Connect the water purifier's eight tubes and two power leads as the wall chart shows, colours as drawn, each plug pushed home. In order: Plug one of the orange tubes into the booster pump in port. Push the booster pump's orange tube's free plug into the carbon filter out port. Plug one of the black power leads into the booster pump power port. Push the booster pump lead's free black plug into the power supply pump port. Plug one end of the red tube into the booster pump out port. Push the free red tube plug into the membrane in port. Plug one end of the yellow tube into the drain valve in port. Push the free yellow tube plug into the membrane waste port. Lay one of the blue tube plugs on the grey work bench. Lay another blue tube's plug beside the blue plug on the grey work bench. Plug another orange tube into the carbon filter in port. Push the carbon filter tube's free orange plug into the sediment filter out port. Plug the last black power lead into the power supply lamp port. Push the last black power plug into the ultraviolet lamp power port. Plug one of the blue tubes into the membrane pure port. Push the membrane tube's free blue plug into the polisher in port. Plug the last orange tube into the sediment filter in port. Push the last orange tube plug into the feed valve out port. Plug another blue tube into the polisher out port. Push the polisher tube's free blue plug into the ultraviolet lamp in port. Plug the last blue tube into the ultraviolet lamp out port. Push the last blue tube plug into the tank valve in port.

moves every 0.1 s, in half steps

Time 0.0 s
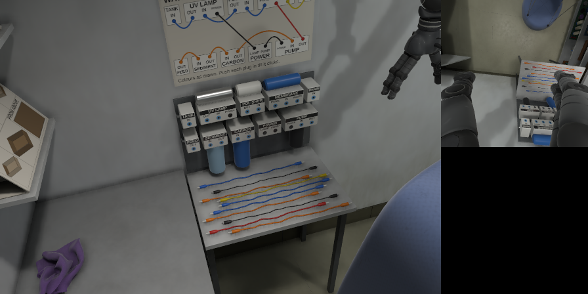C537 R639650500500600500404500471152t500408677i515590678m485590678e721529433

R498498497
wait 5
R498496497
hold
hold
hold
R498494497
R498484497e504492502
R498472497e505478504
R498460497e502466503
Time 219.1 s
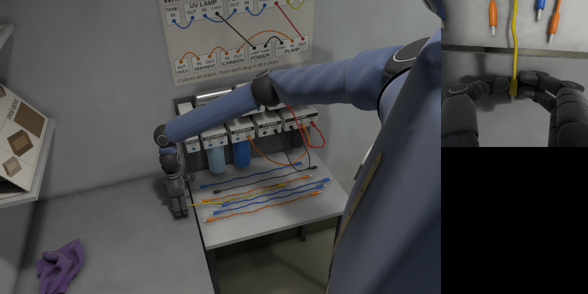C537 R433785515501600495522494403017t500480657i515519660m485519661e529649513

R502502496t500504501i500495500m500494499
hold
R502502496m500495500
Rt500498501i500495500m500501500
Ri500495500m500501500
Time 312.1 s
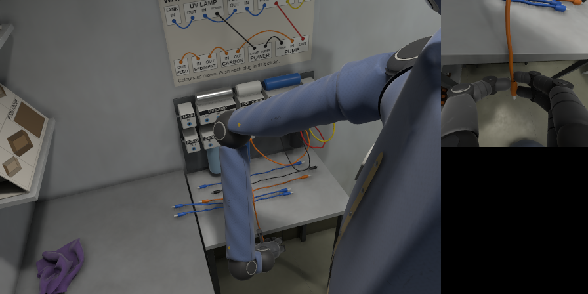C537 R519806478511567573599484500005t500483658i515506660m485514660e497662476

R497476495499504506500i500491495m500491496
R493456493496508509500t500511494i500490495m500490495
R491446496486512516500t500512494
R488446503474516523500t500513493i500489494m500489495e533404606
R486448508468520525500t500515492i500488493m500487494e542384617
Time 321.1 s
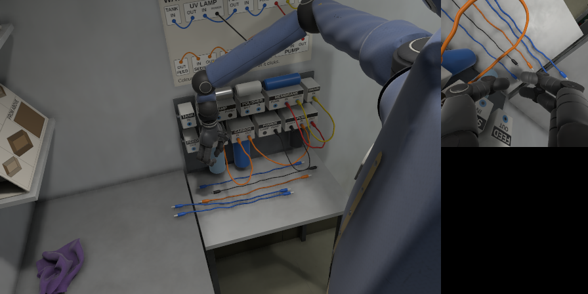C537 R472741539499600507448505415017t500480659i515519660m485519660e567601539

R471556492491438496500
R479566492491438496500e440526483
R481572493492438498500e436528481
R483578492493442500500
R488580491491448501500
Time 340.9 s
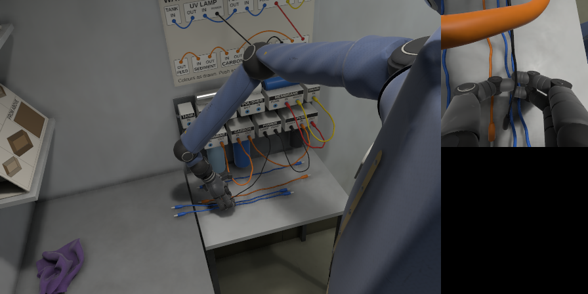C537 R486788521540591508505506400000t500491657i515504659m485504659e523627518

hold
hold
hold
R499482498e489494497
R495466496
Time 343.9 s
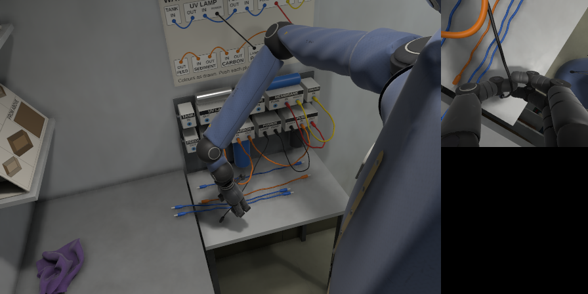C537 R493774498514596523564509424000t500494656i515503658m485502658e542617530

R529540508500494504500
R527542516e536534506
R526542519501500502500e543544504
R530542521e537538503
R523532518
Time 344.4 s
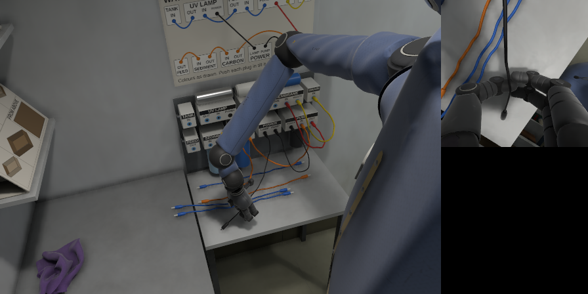C537 R500786504512597523565510424000t500494656i515503658m485501658e550625531

R517520513
R510508505
Ri500490495
Rt500504496i500497497m500498497
Rt500491502i500511500m500511500
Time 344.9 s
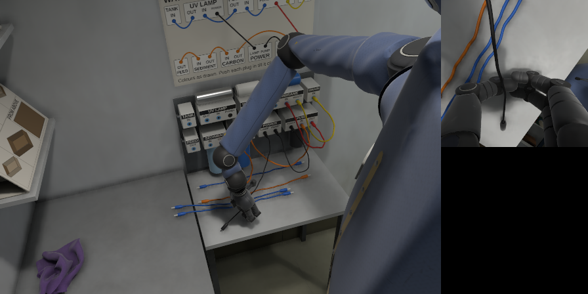C537 R502788505512597523565510425000t500494656i515503658m485502658e553627531

Rt500484502i500518501m500521501
Rt500483504m500519502
Rt500487502i500513502m500514502
hold
hold
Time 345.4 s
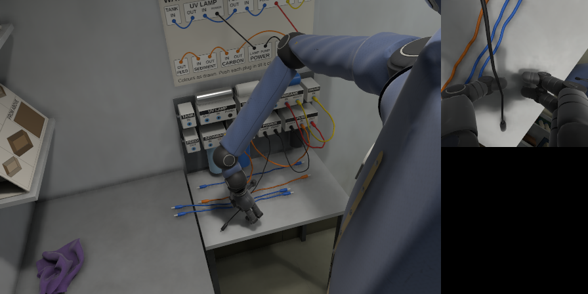C537 R502788505512597523565510425025t500475659i515522660m485523660e553627531

hold
hold
R500494496
R495478492
R487460487
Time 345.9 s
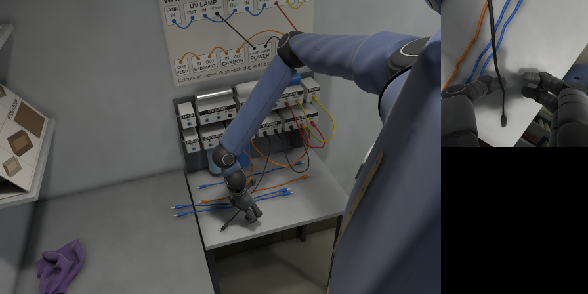C537 R501786504512597523565510425026t500474659i515523660m485523660e553626532

R474454476495504503500
R461458468488506507500
R451468462483508511500
R448480462480510513500t500505500i500496500m500496500
R447492465479510511500t500504499i500498500m500499500e508502502
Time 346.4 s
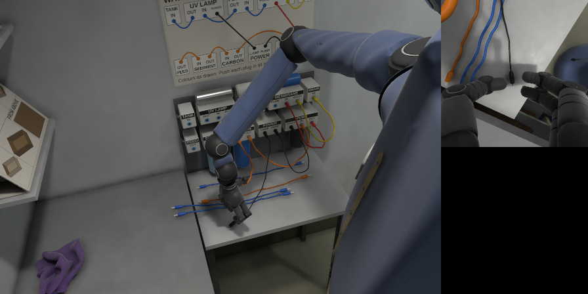C537 R489778495505599509559505419023t500477659i515522660m485522660e555622533

R452500469480510510500t500508497i500495498m500495498e502506499
R460502473486508508500t500501499i500499499m500499499e499508498
R470500479492504505500t500504498i500495498m500495498
R485498488t500499501i500500501m500499501
Rt500502500i500498500m500498500
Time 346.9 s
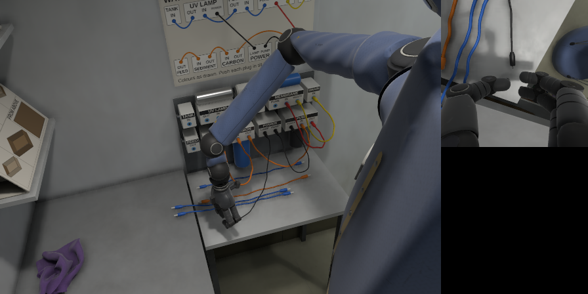C537 R481779490501600500555500416014t500481657i515518659m485518659e553624532

R501498497499500503500t500498501i500501501m500502501
Rt500498501m500501501
Rt500498501
Rm500500501
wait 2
R507504503499498498500
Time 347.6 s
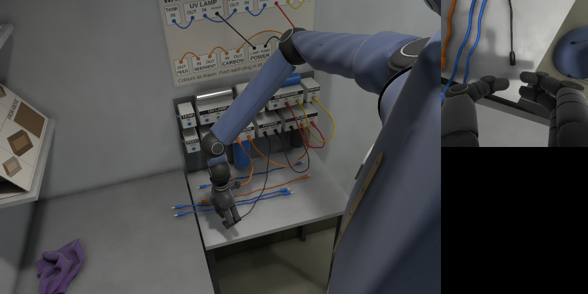C537 R480779490500600500555500416017t500479658i515518660m485519660e554624533

R516518511499496498500
R523530518498492497500
R529536524495488496500
R528536525496488498500
R524534520496492498500
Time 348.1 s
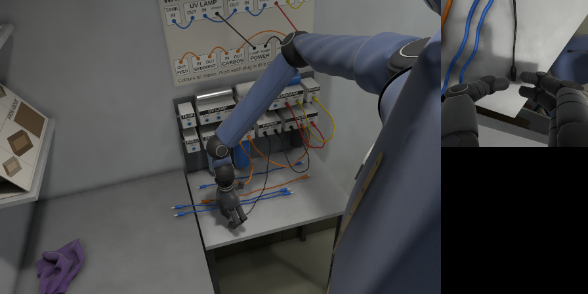C537 R486786495503600497561496421017t500479658i515518660m485519660e556627532

R517528513499494498500
R508522502
R502514499
R501508497
R501504497
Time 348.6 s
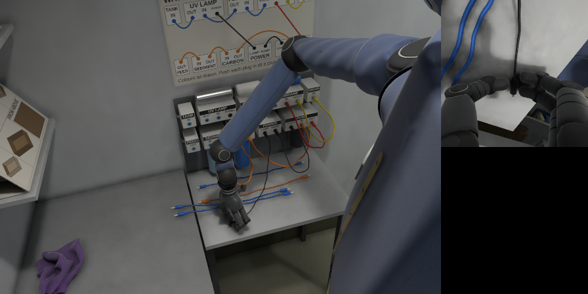C537 R488794497504600496564495423017t500479658i515518660m485519660e556630531

R502502496
R502502499t500505500i500496500m500495500
R502500499
Ri500496501m500495500
Rt500503501i500496501m500495500
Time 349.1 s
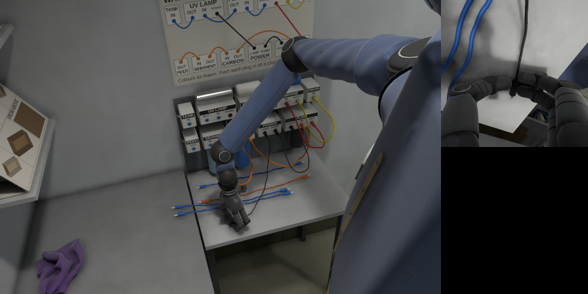C537 R489794497504600496564495423009t500484658i515515660m485515660e556631531

R501500497t500498500i500495500m500500499
Ri500495499m500500499
R501502497i500494499
Ri500495500
Ri500495500
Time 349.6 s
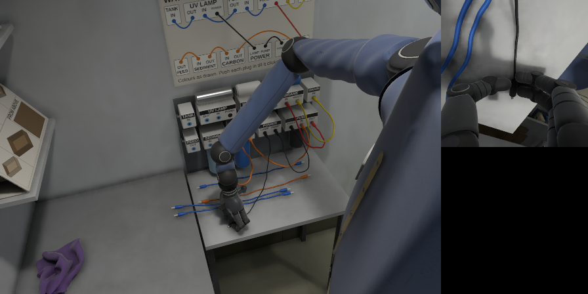C537 R489795497504600496564495423007t500483657i515510660m485515660e556631531

R499502498t500500501i500499500
Rt500506498i500496497m500495498
Rt500511495i500492495m500491496
Rt500514493i500489493m500488494
Ri500489494
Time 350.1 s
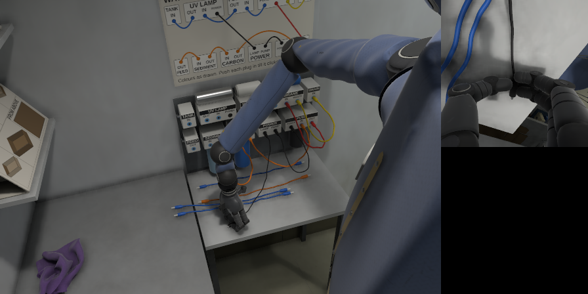C537 R489795497504600496564495423003t500485656i515508659m485514659e556631531

Rt500512494i500489494
R501502497m500488494
Rt500512494
hold
hold
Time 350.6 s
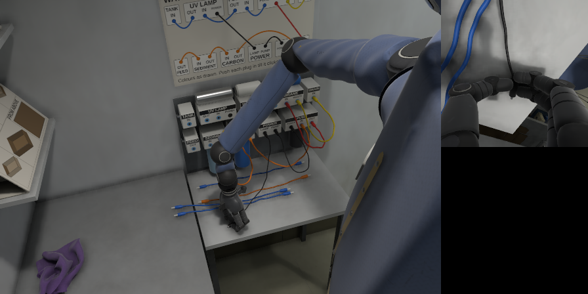C537 R489795497504600496563495423002t500486656i515507659m485514659e556631531

hold
hold
hold
hold
hold
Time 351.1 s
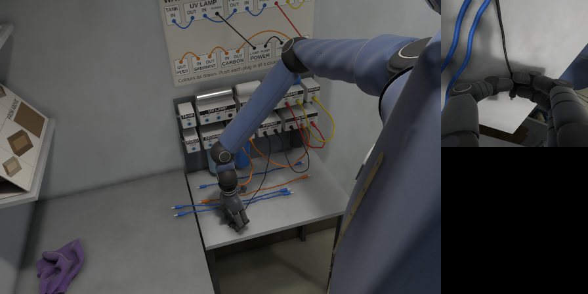C537 R489795497504600496564495423001t500486656i515506658m485514659e556631531

hold
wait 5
R506482494
R516462488
R541454472
R569454455500502500500
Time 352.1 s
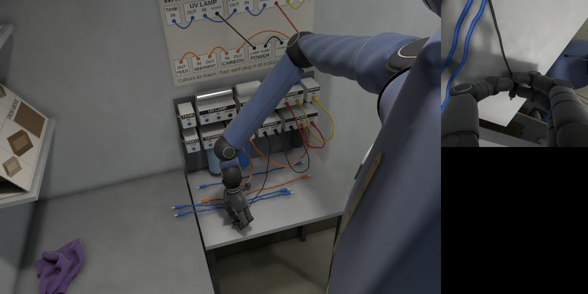C537 R495788493504600496563495423000t500486657i515505658m485513659e561628533

R576442455500508500500e559470520
R566428470499516498500e562460520
R547410499501534497500e569454520
R528398523503550498500e568450519
R513390536503560498500e566450515
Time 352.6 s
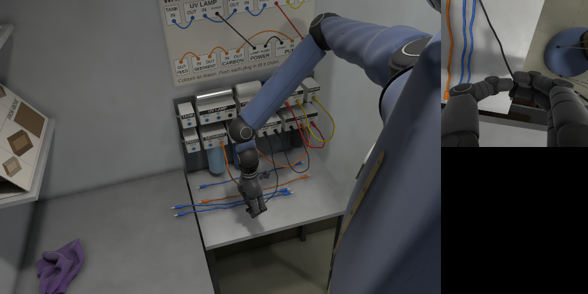C537 R508765492502600497537497407001t500487657i515506659m485513659e579616539

R507390541503564498500t500513493i500490494m500487494e561452511
R505394542504564500500e555450508
R503396543506564499500
R500398549506566499500
R497402559504566500500
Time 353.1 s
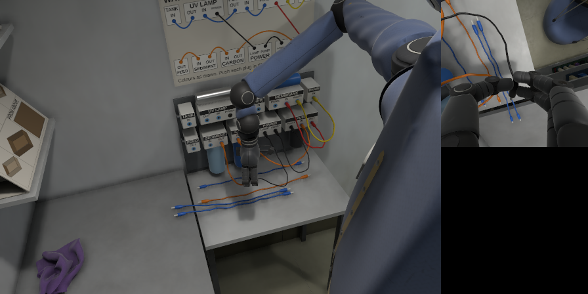C537 R509738505501600501477501403001t500487657i515506660m485513660e596604541

R489410570506564501500
R484418581506562501500
R478428586504562502500
R474436591504562502500e510476501
R472442595505560504500
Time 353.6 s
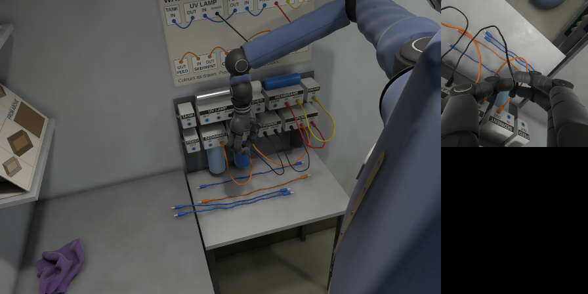C537 R504718529499600504427502432001t500487657i515507660m485514660e604596541

R471444593505560504500
R473448590504558502500
R474454587504550502500
R479468579502536503500
R485484571504524502500
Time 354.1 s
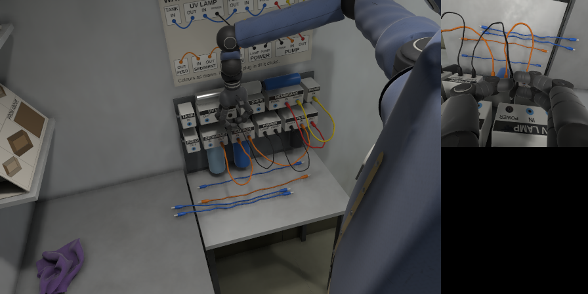C537 R497708553498600506404500471001t500487657i515507661m485514660e603594541

R491494553503512501500
R492500533
R495500515
R500498500503500501500
R502496496
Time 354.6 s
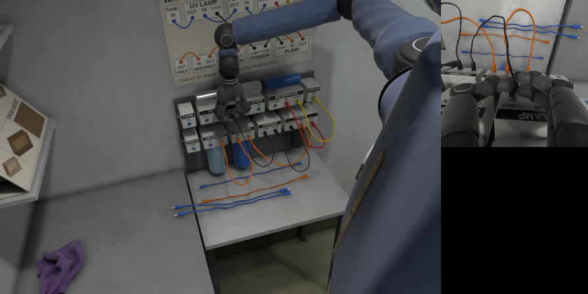C537 R496708560499600507403500475001t500487657i515507661m485514660e600594542

Re496498500
hold
hold
hold
hold
hold
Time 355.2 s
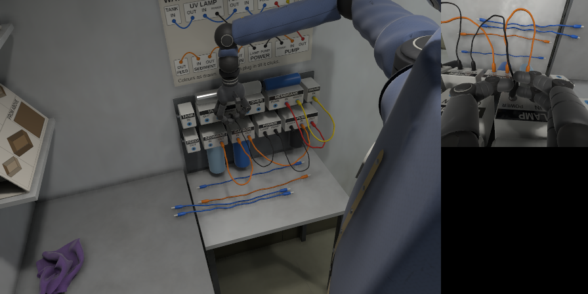C537 R496708560499600507403500475001t500487657i515507661m485514660e600593542

R501496497498494501500
R500498500497488499500
R500500500496486498500
R500502500496486498500
R502502499497488499500
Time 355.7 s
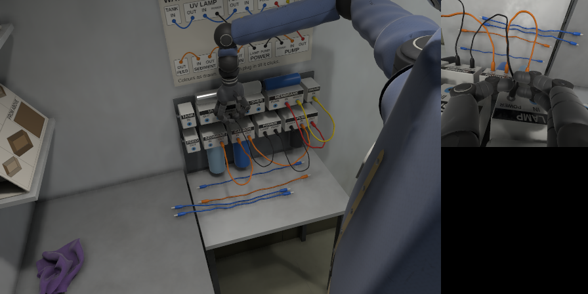C537 R495709561499600504406501465001t500487657i515507661m485514660e599594542

R502500499497488499500
R502500499
R500500500
R499500503
R499500506
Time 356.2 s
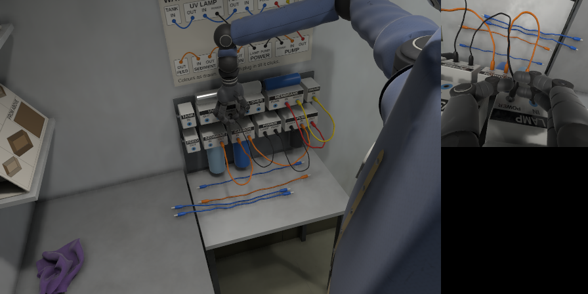C537 R495710561499600503408500460001t500487657i515507661m485514660e598594542

hold
R499496503
R499496503
R500496504i500488492m500487494
R500494507
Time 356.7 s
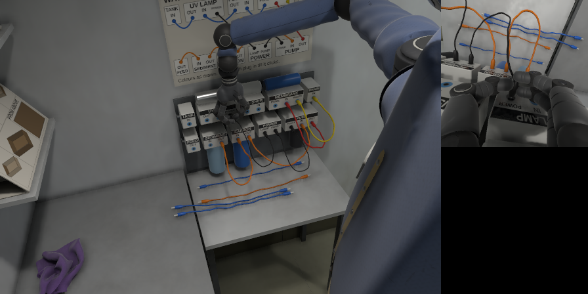C537 R495710562499600503408500460001t500487657i515507661m485513659e598594542

R499494510
R498496513
R497498514
R497498514
R501496497
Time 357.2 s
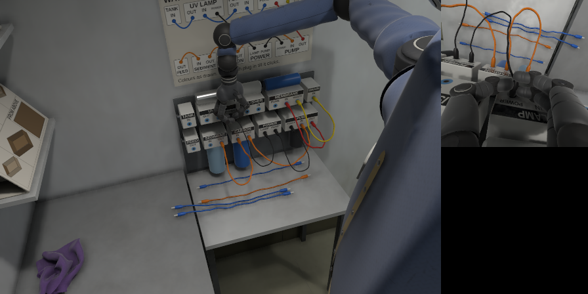C537 R495710564499600503408500460001t500487657i515507661m485513660e597594542

hold
hold
hold
hold
hold
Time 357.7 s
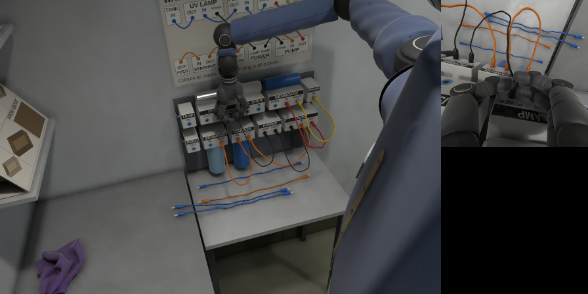C537 R495710564499600503408500460001t500487657i515507661m485513660e598594542

R501496497
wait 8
Rt500512493i500489492
Rt500506497i500496496m500494497
Rt500497500i500507498m500502499
Rt500493501i500511499m500506500
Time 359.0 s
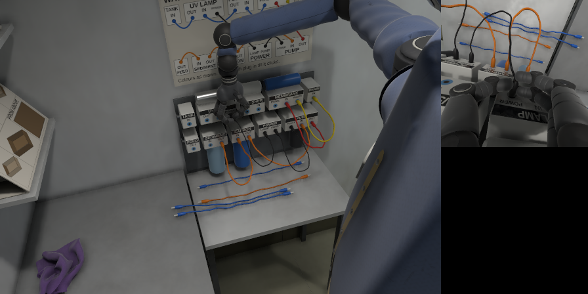C537 R495710564499600503408500460003t500486657i515510661m485514660e598594542

Rt500492502i500511499
Rt500493502i500508499m500505501
Rt500498501i500503500m500502501
hold
R503488493
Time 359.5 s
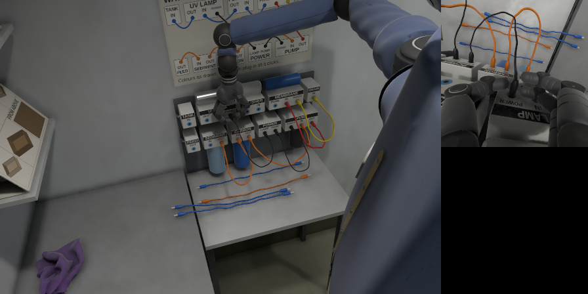C537 R495710564499600503408500460018t500479659i515520660m485520660e598594542

R505468485
R508462467502496499500
R514482435502486499500
R516508405502476499500
R519524387502468499500
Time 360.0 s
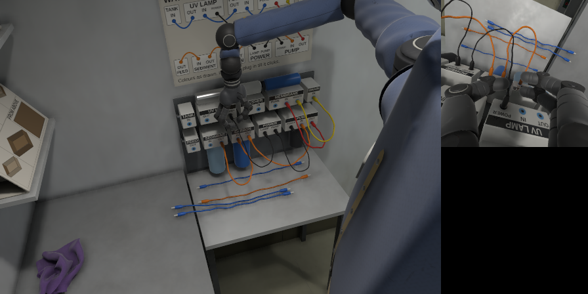C537 R498707548499600505414502449018t500479659i515520660m485520660e602594541

R510534383503460498500e500510500
R484542395503452498500e466508502
R450550420503448498500
R417554465503446498500
R402560502504444495500
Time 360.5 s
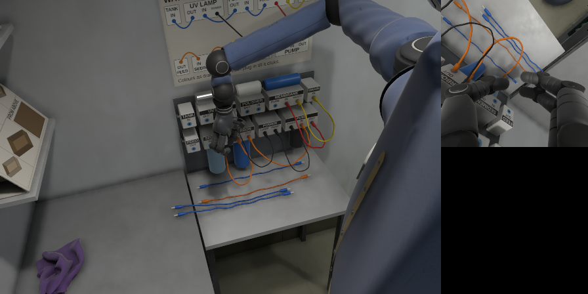C537 R485721529498600508447506415018t500479659i515520660m485520660e589597542

R407574518505442497500
R419586522506444499500e410530488
R433596518506446499500
R440604516508446497500
R450610517508450497500
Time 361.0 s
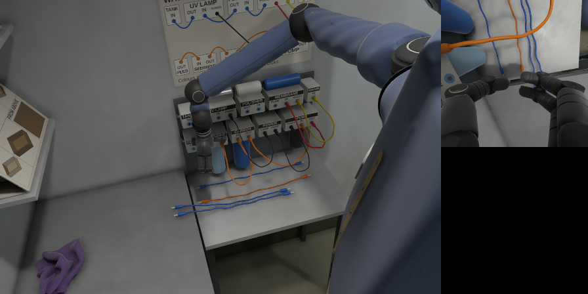C537 R465748535498599512497512401018t500479659i515520660m485520660e562607538

R454610517506456499500
R462600514506466499500e438552473
R472590512504474500500e445548473
R479572511504484502500e457542477
R487558510504492502500
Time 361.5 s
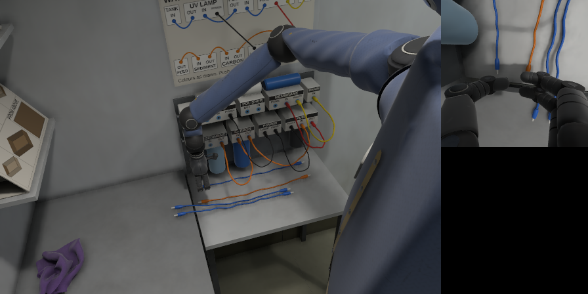C537 R455773538497599514523514404018t500479659i515520660m485520660e545620530

R493542507
R498528504
R501512502501500502500
hold
hold
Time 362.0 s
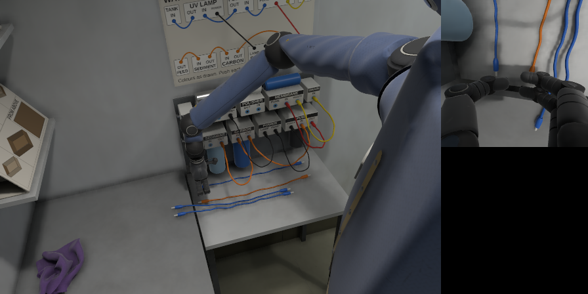C537 R455779540497599514524515404018t500479659i515520660m485520660e542624528

hold
hold
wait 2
R502500503
R505512520
R507522538
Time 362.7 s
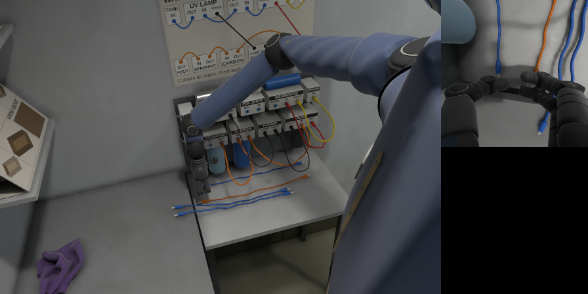C537 R455780542497599514524515404018t500479659i515520660m485520660e542625528

R509528553
R509532553
R509536541
R504534526
R503528512
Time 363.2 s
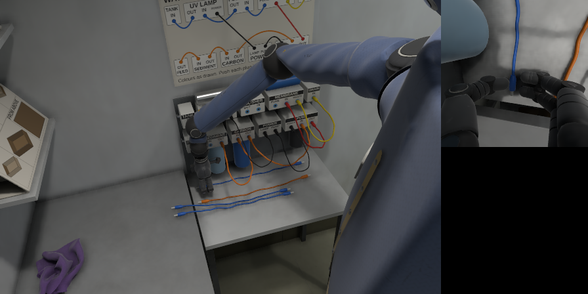C537 R457792555497599514524514404018t500479659i515520660m485520660e540632525

R499518503
R499510498
R502504499
R502502499i500499500
Rt500506499i500495500m500495500
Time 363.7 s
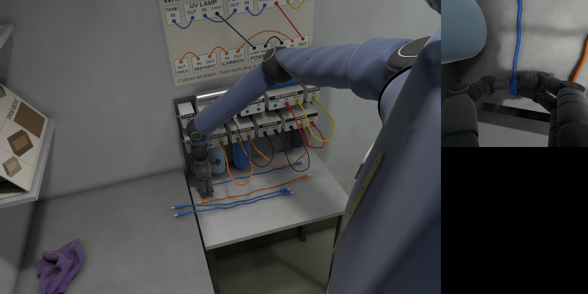C537 R457794555497599514524515404017t500479659i515519659m485519659e539635524

Rt500506500
Rt500505500i500496501
Rt500498500i500496501m500496501
Ri500496501m500501501
R503502498i500496501
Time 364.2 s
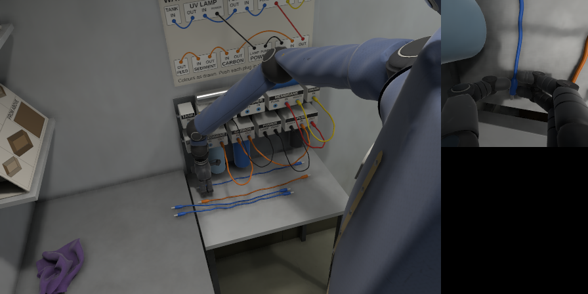C537 R457794555496599514524515404008t500482659i515512660m485514659e539635524

Ri500495500
Ri500496501
Ri500496500
Ri500496500
Ri500495500
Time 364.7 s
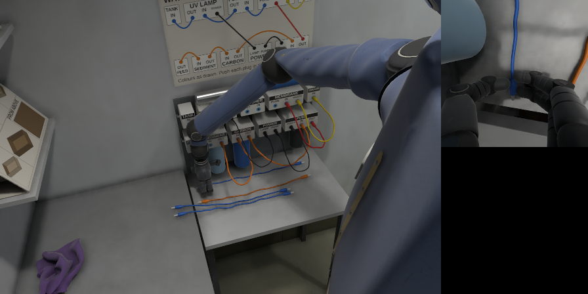C537 R457794555496599514524515404008t500480659i515508660m485514659e539635524

Rt500506498i500498499m500498500
R502502499t500512495i500494496m500494498
Rt500517491i500490493m500489495
hold
Ri500489494
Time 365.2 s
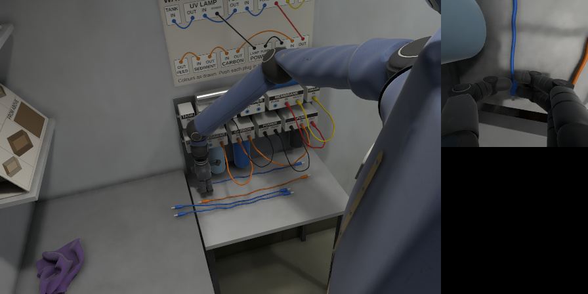C537 R457794555496599514524515404003t500484657i515507659m485513658e539635524

hold
hold
hold
hold
R504482488
